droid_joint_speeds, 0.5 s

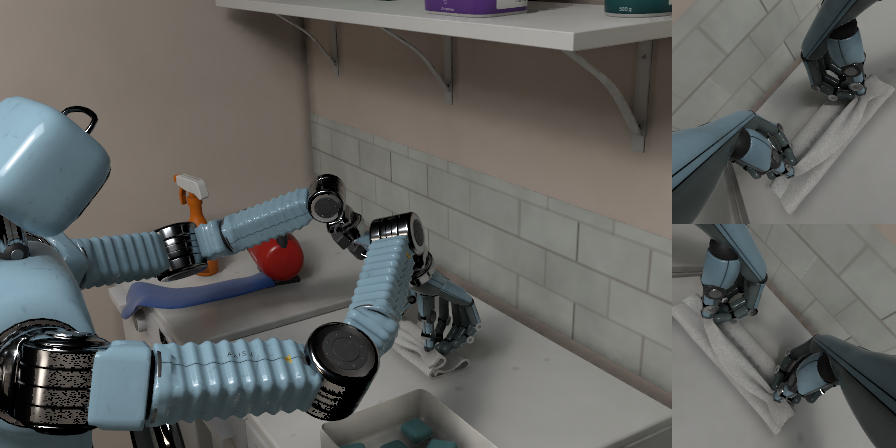R joints 81 26 -43 66 48 -82 32, 695 -3 43, -30 -7 -95, 93 21 -31, 0, tips 16 79 126, 25 93 127, 6 94 128, -11 90 123, -28 93 106. L joints 71 42 -34 74 53 -82 20, 694 153 45, -30 7 -95, -93 21 31, 0, tips 16 -80 126, 25 -93 127, 7 -95 127, -11 -90 122, -28 -93 106. Torso joints 303. Camera 22 -982 695, 43 84 -34, 88 -47 -6

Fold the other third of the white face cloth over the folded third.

[0.00, 0.00, 0.00, -0.02, 0.00, 0.00, -0.01, 1.00, 0.000, 0.000, 0.000, 0.000, 0.000, 0.000, 0.000, 0.000, 0.000, 0.000, 0.000, 0.000, 0.000, 0.000, 0.000, 0.00, -0.01, 0.00, -0.02, 0.00, 0.00, -0.01, 1.00, 0.000, 0.000, 0.000, 0.000, 0.000, 0.000, 0.000, 0.000, 0.000, 0.000, 0.000, 0.000, 0.000, 0.000, 0.000, 0.000]
